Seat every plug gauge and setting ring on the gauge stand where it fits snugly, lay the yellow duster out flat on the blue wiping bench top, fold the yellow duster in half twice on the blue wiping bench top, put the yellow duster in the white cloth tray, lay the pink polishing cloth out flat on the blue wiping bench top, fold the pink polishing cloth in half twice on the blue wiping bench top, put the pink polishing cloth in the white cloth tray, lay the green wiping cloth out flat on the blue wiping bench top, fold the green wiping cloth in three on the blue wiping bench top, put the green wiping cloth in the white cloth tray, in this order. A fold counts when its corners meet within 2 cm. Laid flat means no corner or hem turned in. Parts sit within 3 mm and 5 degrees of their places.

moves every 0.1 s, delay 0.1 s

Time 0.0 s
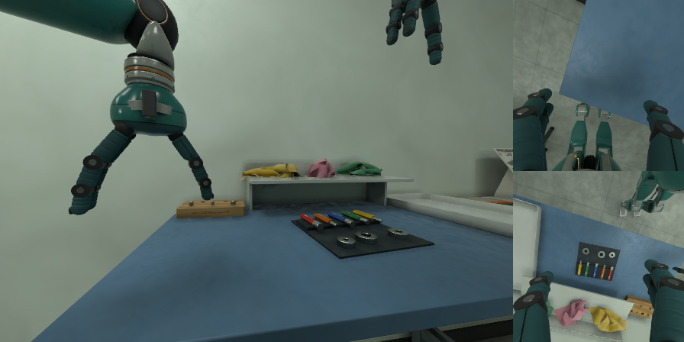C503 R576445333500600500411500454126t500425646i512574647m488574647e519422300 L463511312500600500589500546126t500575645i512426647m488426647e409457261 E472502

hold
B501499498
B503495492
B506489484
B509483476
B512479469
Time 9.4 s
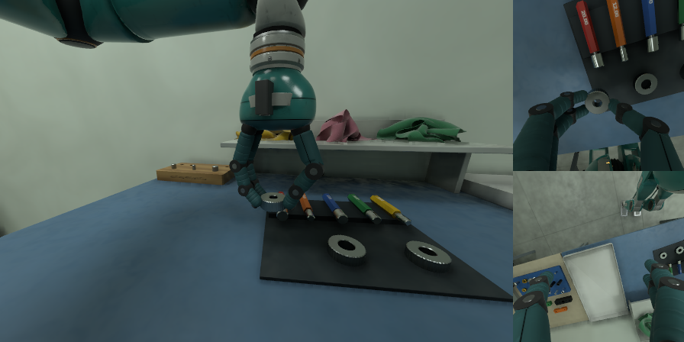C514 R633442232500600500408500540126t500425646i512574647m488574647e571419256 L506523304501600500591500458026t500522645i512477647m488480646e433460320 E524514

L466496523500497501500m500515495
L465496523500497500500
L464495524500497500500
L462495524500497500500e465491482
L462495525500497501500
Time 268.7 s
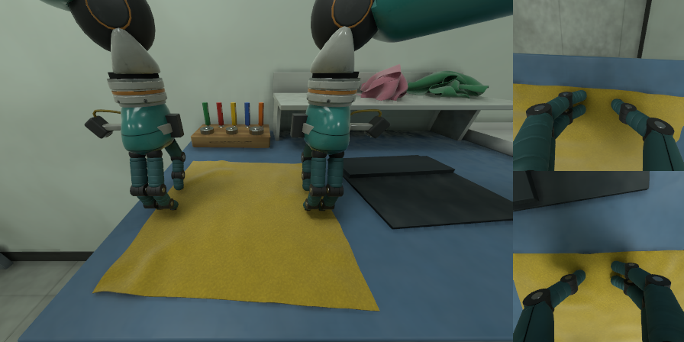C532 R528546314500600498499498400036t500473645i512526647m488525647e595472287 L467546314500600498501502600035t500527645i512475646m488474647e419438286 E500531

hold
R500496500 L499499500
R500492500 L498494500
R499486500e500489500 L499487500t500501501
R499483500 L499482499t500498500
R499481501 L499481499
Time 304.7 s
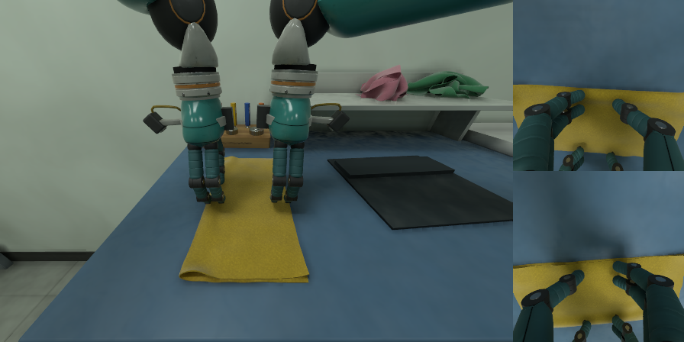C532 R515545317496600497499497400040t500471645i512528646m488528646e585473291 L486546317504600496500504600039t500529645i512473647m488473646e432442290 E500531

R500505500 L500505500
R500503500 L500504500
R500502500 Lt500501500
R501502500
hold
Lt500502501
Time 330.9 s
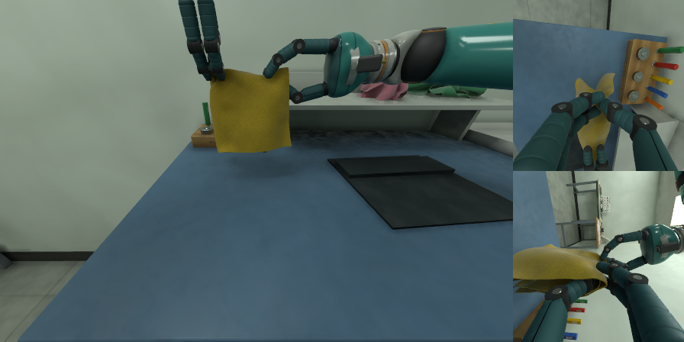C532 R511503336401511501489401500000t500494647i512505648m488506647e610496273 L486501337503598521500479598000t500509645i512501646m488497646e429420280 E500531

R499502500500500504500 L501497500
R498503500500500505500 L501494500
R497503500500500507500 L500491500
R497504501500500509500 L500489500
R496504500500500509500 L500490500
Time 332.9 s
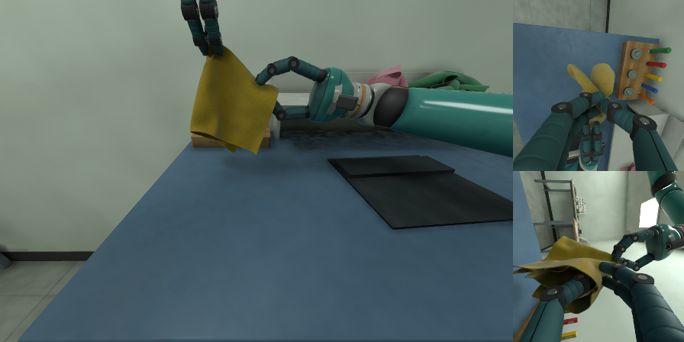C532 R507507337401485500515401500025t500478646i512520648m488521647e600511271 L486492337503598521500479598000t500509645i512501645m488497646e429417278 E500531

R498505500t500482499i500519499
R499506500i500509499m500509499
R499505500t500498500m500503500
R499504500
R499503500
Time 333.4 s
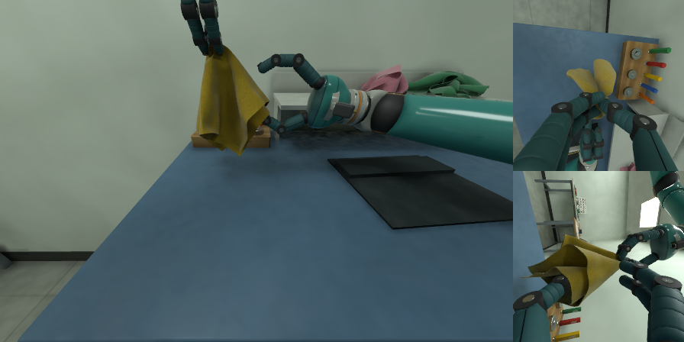C532 R507510337401485500515401500060t500461645i512538646m488538647e599512270 L486492337503598521500479598000t500509645i512501645m488497646e429417278 E500531

R499503500
R500503500
hold
hold
hold
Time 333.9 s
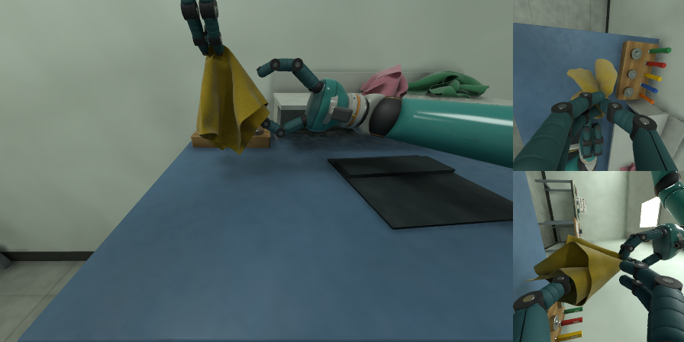C532 R507511337401485500515401500060t500461646i512538646m488538647e599512270 L486492337503598521500479598000t500509645i512501645m488497646e429417278 E500531

hold
hold
hold
hold
hold
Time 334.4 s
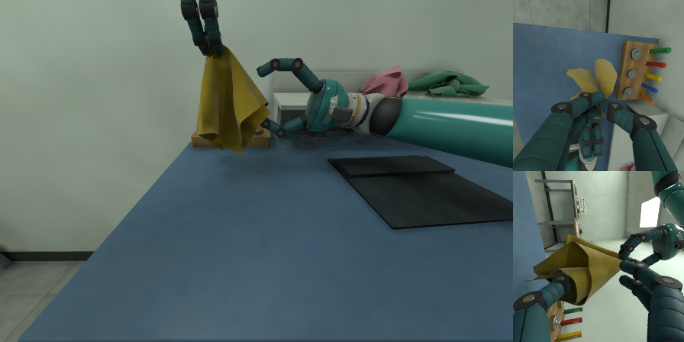C532 R507511337401485500515401500060t500461646i512538646m488538647e599512270 L486492337503598521500479598000t500509645i512501645m488497646e429417278 E500531

hold
hold
hold
hold
hold
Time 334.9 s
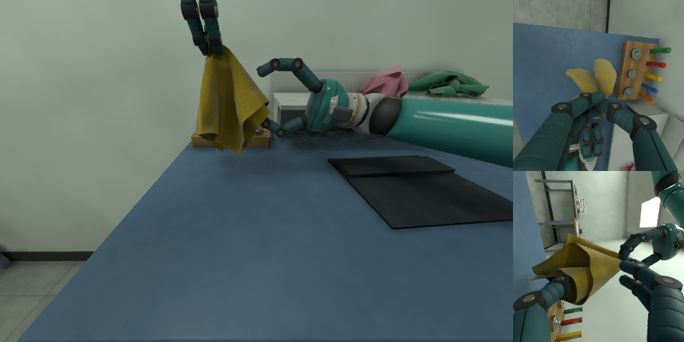C532 R507511337401485500515401500060t500461646i512538646m488538647e599512270 L486492337503598521500479598000t500509645i512501645m488497646e429417278 E500531

hold
hold
hold
hold
hold
hold
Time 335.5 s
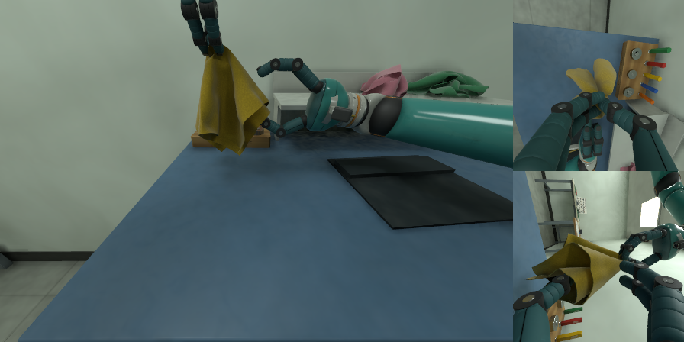C532 R507511337401485500515401500060t500461646i512538646m488538647e599512270 L486492337503598521500479598000t500509645i512501645m488497646e429417278 E500531

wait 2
R504501500t500508500i500495500m500495500
R510502500500500499500t500510500 L500498500
R517505500501500498500t500505500m500495500 L499497500500501500500
R522506500502500497500t500505500i500495500m500495500 L499495500500502500500
R524507500505499496500i500495500m500495500 L498495500500506501500
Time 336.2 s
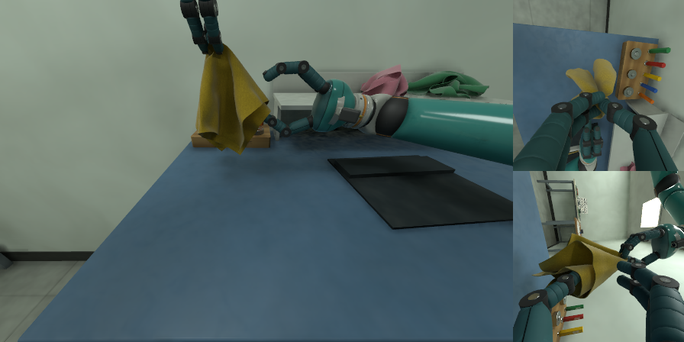C532 R512512337401487500513401499048t500468646i512533646m488533647e602511269 L486491337504598521501479598000t500509645i512501645m488497646e428417277 E500531

R522504499509499495500i500495500m500495500 L497494500501510502500
R515501499512498495500t500504499i500498500m500497499 L497494500501513503500
R507498499514497495500t500500499i500498500m500498500 L498495499501515503500
R502496500515497495500t500499500i500499500 L498496500501516503500
R501495499515498496500 L499496500501516503500
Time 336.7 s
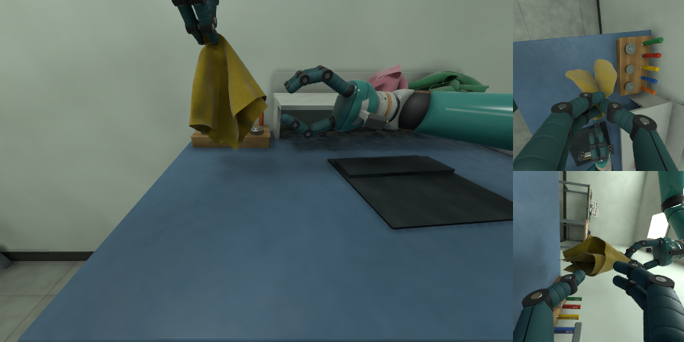C532 R520514336400495496506402482039t500473645i512529646m488528646e605508269 L485488337504598521520478595000t500509645i512501645m488497646e426417277 E500531

R500495500515498496500 L500495500501516503500
R500495500515497496500 L500495500500516503500
R500496500514497496500 L499496500500516504500
R500496500514498496500 L498497500501516504500
R500495500515498496500 L498497499501516503500e497499498
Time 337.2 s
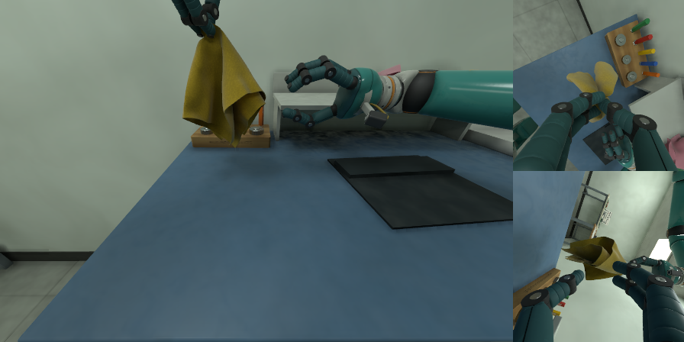C532 R520511336400504491500410456040t500471645i512528646m488528647e605505271 L485486337504598521549479585000t500509645i512501645m488497646e425418277 E500531

R500496499515497496500 L498496499501516503500
R500496499514497496500 L499496499501516503500
R501496500514498496500 L499497500501516503500
R501495500515498496500 L499496500501516503500
R500495499515497496500 L499496500501516503500
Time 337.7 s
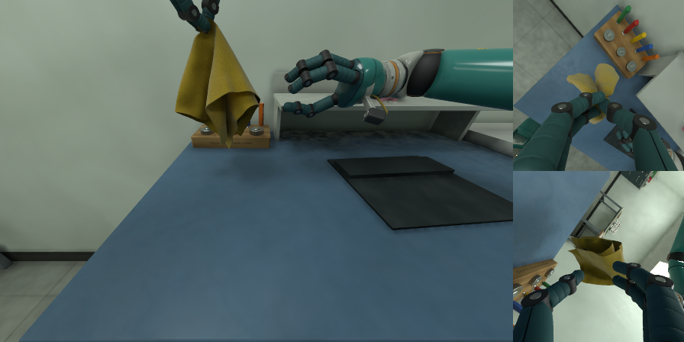C532 R521509336402515490496428431040t500471645i512528646m488528647e607501273 L484484337505597522575482563000t500508645i512501645m488497646e423419277 E500531

R500496499514497495500 L499497499501516503500
R500496499514498496500 L499497499501516503500
R500495500515498496500 L499496499501516503500
R500495500515498496500 L499497500501516503500
R500495500515497496500 L499496500501516503500
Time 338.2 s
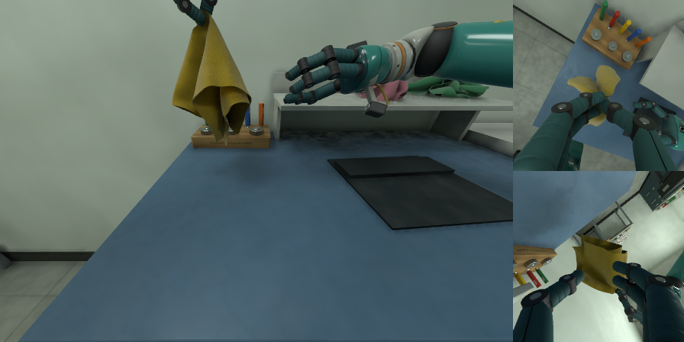C532 R521507336404526491495450414040t500471645i512528646m488528647e608497273 L483482336506597522592486538000t500508645i512501645m488497646e421420277 E500531

R500497499514497496500 L499496500501516504500
R500496499514498496500 L499496500501516504500
R500495498515498496500 L499496500500516503500
R500494498515498496500 L499496500500516503500e499499499
R500495498514497496500 L498497499501516503500
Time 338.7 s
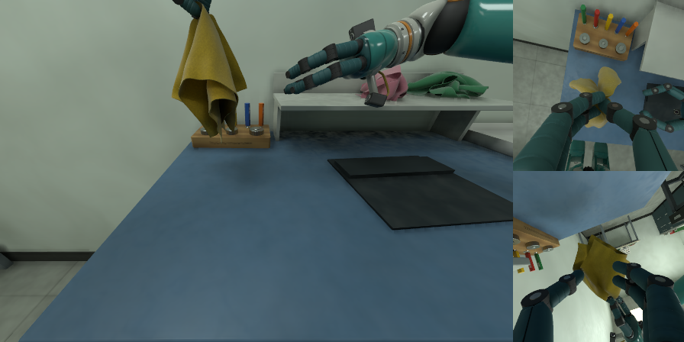C532 R521505335406534495496473404040t500471645i512528646m488528647e610495273 L483480336507597521599491511000t500508645i512501645m488497646e420421277 E500531

R500496499514497496500 L499497499501516503500
R499496499514498496500 L499497500501515503500
R500498499510499497500 L499498500501511502500
R500499499506499498500 L500498500500507501500
R500499500503499499500 L500499500500504501500
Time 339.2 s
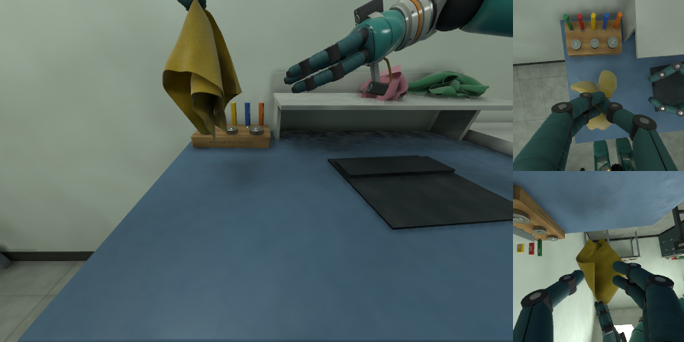C532 R521503335409542500499497400040t500471645i512528646m488528647e613492272 L482478336507597521599496484000t500508645i512501645m488497646e419421277 E500531

hold
hold
hold
hold
E501495
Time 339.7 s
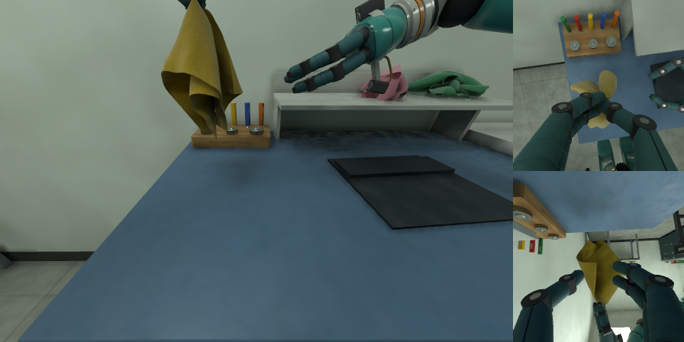C532 R521503335410543501499500400040t500471645i512528646m488528647e613492272 L482478336507598521598497481000t500508645i512502645m488497646e420421277 E500531

E501475
E500447
E500427
E500427
E500449
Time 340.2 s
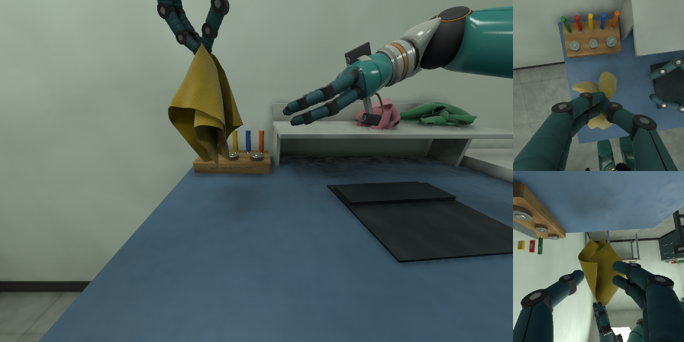C524 R517507330409543501499500400040t500471645i512528646m488528647e610496267 L479482331507598521598497481000t500508645i512502645m488497646e416426273 E500519

hold
hold
hold
hold
hold
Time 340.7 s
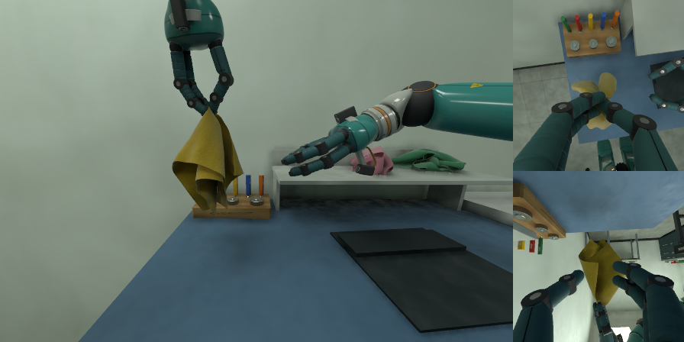C512 R515512329409543500499500400040t500471645i512528646m488528647e607501267 L476487330507598521598497481000t500508645i512502645m488497646e414431272 E500511

hold
hold
hold
hold
hold
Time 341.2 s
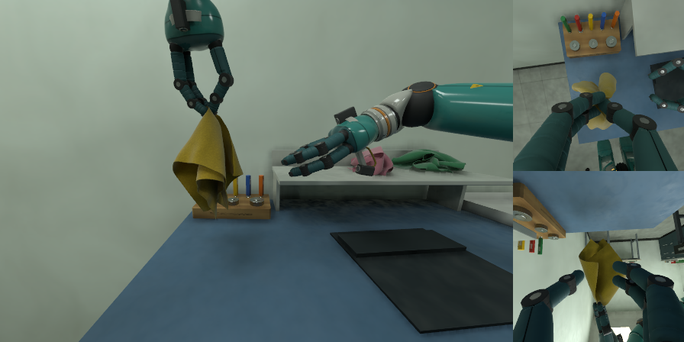C512 R515512329409543500499500400040t500471645i512528646m488528647e607501267 L476487330507598521598497481000t500508645i512502645m488497646e414431272 E500511

hold
hold
hold
hold
hold
L500500500500497499500
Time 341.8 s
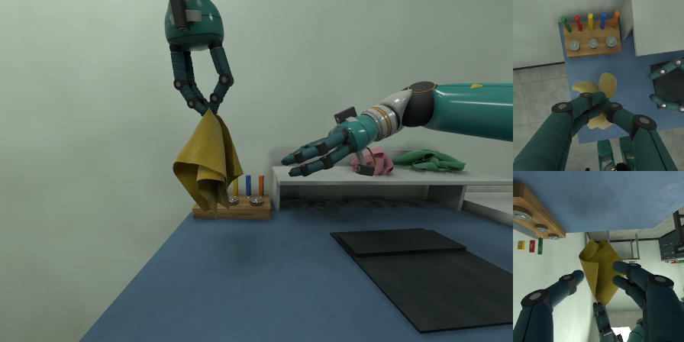C512 R515512329409543500499500400040t500471645i512528646m488528647e607501267 L476487330507598521598497481000t500508645i512502645m488497646e414431272 E500511

R499500499500501500500 L500499500500494499500
R498499499500502500500 L500499500499490498500
R499499498500503500500 L500500500499486497500
R499499498500503500500 L500500501499484496500
R499499497500503500500 L500499501499483496500
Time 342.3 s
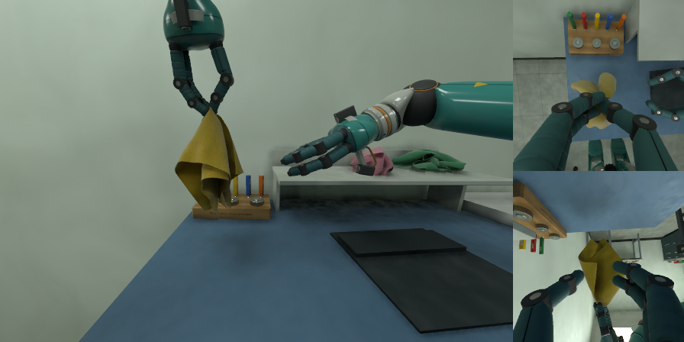C512 R514512328410542503496500400040t500471645i512528646m488528647e609501265 L476487331507598521600493498000t500508645i512501645m488497646e414430271 E500511

R498499498500503500500 L500500500499482496500
R498500498500502500500 L500500500499482497500
R498500498500502500500 L500500501498483497500e504495498
R499499498500503500500 L500500501498483496500
R499499498500503500500 L500500500499483496500
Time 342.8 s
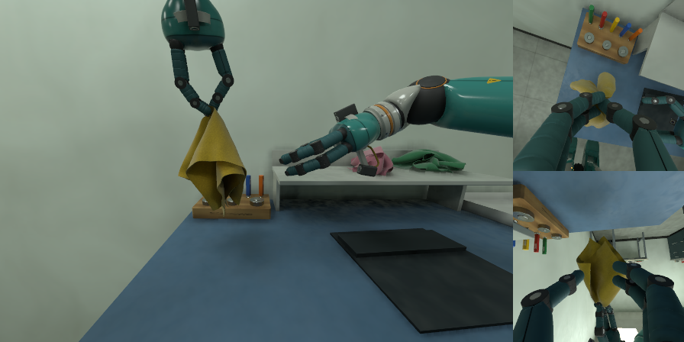C512 R513512328410543507492500400040t500471645i512528646m488528647e610501264 L476487331507598521595487528000t500508645i512501645m488497646e415429271 E500511

R498499497500503500500 L500500500499482496500
R498498498500503500500 L500499501499483496500
R498498498500503500500 L500500501499483497500
R498498498500503500500 L500500500499483497500
R498498498500503500500 L501500500499483496500
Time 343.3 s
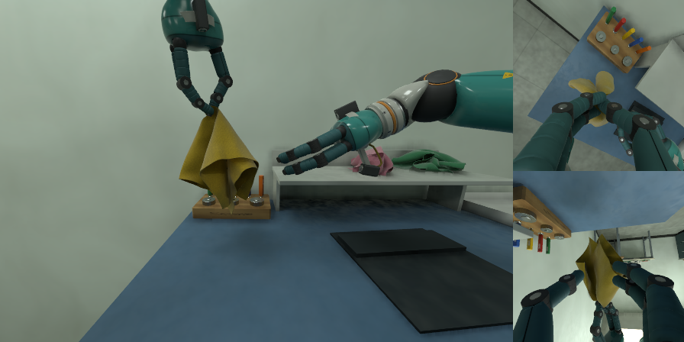C512 R513511327410543512486500401040t500471645i512528646m488528647e612500263 L476487331507598521580482557000t500508644i512504644m488497646e416427270 E500511

R498498498500503500500 L500500500498482496500
R498498498500502500500 L500500501498482496500
R498499498500503500500 L500500501499483496500
R497499498500503500500 L500500500499483497500e503494497
R497499498500503500500 L501500500499483497500
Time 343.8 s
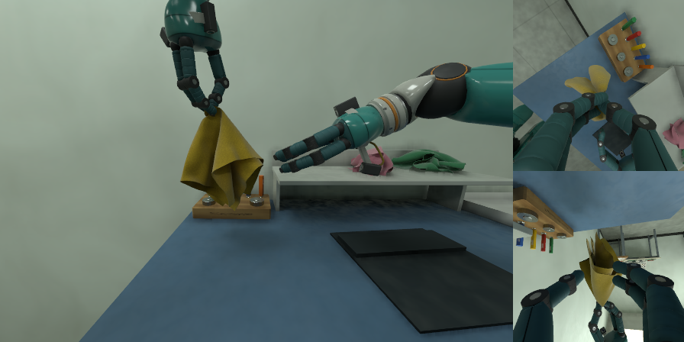C512 R511510325411543518480500402040t500471645i512528646m488528647e614498262 L476487331507598521553479582000t500507644i512505643m488497646e417425269 E500511

R498498497500503500500 L502500501498483496500
R499497497501503500500 L501499501498483496500
R498499497500503501500 L500500501498482497500
R498500498500503501500 L501500501499482497500
R498500498500503500500 L501499501499483497500
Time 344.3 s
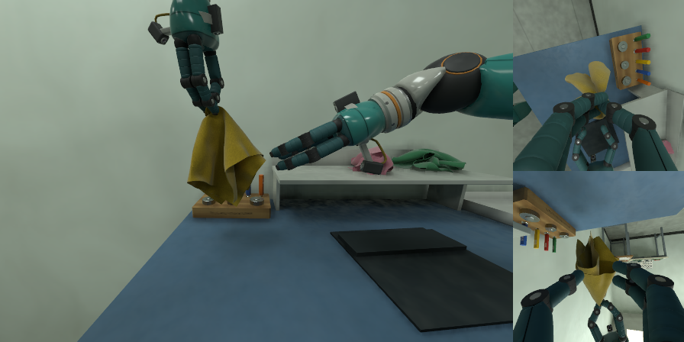C512 R510509324412542523475500403040t500471645i512528646m488528647e616496261 L477487332507598520523479595000t500507644i512505643m488497646e419424269 E500511

R498499498500503500500 L500499501498483496500
R497499497500503500500 L500500501498483496500t500488494
R497499497500503500500 L500500501498482497500
R498499497500503500500 L501500501499483497500
R498498497500503500500 L501500500499483497500
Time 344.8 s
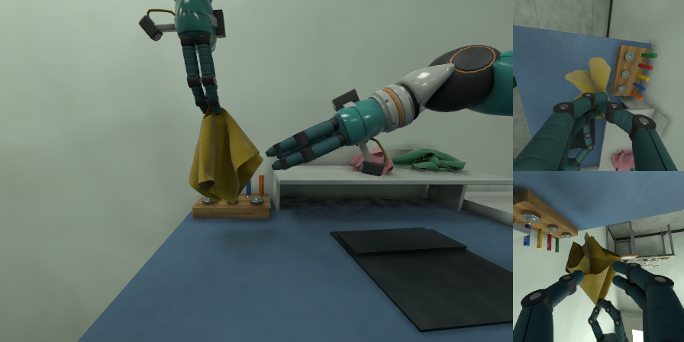C512 R509508323413542527470500405040t500471645i512528646m488528647e617495260 L477487332506598519493481598000t500507644i512505643m488497646e420423269 E500511

R498498497500503500500 L501500500498483496500e505495497
R497498497500503500500 L500499501498483496500
R497499497500503500500 L500499501499483497500
R497502497500503500500 L500503500498482497500
R498499498500503500500 L500499500498482496500
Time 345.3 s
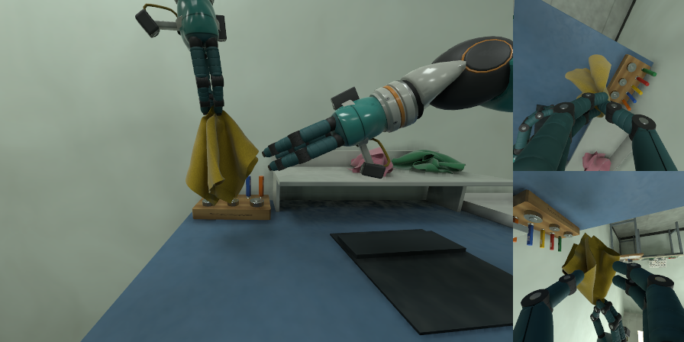C512 R508509322415542532465500407040t500471645i512528646m488528647e618493259 L477488333506598519461485591000t500507644i512505643m488497646e422422268 E500511

R498498498500503500500 L500498500498483496500
R498498497500503500500 L501500500499483497500
R498498497500503500500 L501501501499483497500
R497499497500503500500 L500501501498484497500
R497499499 L499500500498488498500
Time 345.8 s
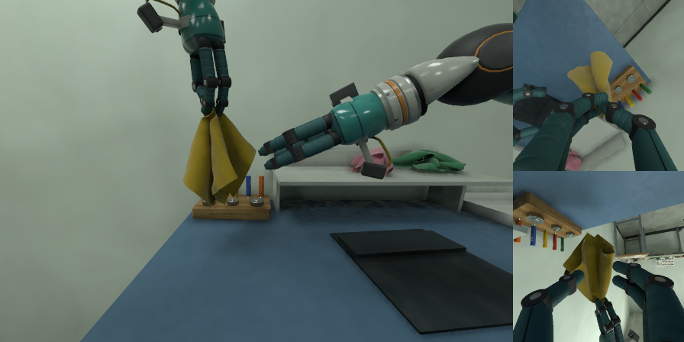C512 R507508320417542537459500409040t500471645i512528646m488528647e618491259 L478487333507598518433491574000t500507644i512505643m488497646e424421267 E500511

R498499499500501500500 L499499500499493499500
L500499500500497499500
hold
hold
hold
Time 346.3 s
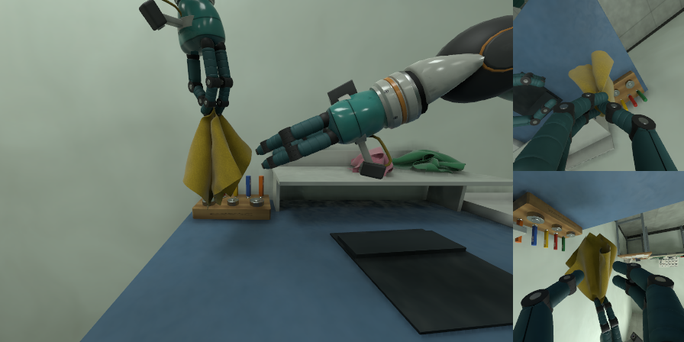C512 R506507320418542539457500410040t500471645i512528646m488528647e618491259 L478487333507598517424494565000t500507644i512505643m488497646e424420267 E500511

hold
hold
hold
hold
hold
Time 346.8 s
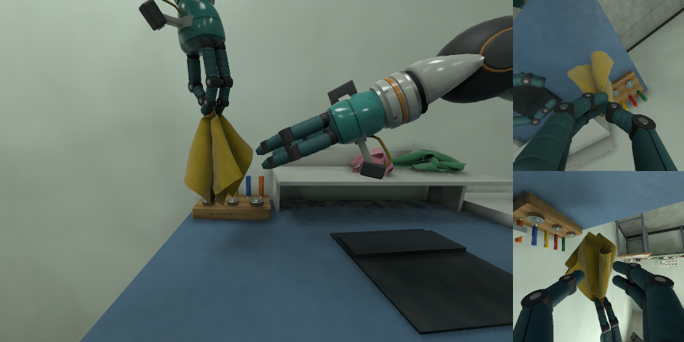C512 R506507320418542539457500410040t500471645i512528646m488528647e618491259 L478487333507598517424494565000t500507644i512505643m488497646e424420267 E500511

hold
hold
hold
hold
hold
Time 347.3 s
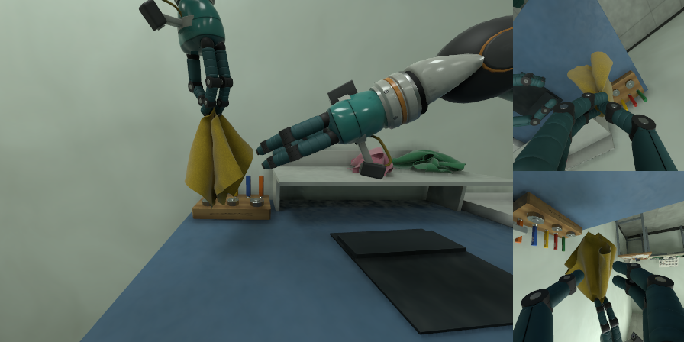C512 R506507320418542539457500410040t500471645i512528646m488528647e618491259 L478487333507598517424494565000t500507644i512505643m488497646e424420267 E500511

hold
hold
hold
hold
hold
